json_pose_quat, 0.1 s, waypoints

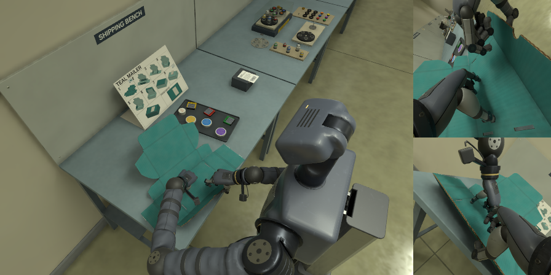R 363 -94 45, 28 6 -96, 93 22 28, 30, tips 19 15 108, 16 75 108, 6 44 74, -10 40 66, -21 39 60. L 490 -58 15, 26 -4 -96, 14 99 0, 62, tips 14 6 124, 15 -100 125, 6 -44 74, -10 -40 66, -21 -39 60. Base. Camera 107 454 1152, 30 -56 -77, -88 -47 -1
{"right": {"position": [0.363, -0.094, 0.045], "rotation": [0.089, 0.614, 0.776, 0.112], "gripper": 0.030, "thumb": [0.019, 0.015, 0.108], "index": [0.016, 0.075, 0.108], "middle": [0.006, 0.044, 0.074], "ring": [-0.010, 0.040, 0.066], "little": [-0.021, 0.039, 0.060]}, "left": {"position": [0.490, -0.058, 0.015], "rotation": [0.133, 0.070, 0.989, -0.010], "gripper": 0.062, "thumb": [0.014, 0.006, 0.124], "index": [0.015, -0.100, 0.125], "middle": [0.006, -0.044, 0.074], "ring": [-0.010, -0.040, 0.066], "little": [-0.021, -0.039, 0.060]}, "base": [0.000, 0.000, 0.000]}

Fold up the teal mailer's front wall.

{"right": {"position": [0.378, -0.117, 0.056], "rotation": [0.100, 0.612, 0.773, 0.131], "gripper": 0.000, "thumb": [0.018, 0.039, 0.101], "index": [0.020, 0.055, 0.099], "middle": [0.006, 0.044, 0.071], "ring": [-0.010, 0.040, 0.063], "little": [-0.020, 0.039, 0.057]}, "left": {"position": [0.489, -0.054, 0.001], "rotation": [0.132, 0.074, 0.988, -0.009], "gripper": 0.047, "thumb": [0.019, 0.001, 0.126], "index": [0.018, -0.095, 0.126]}}
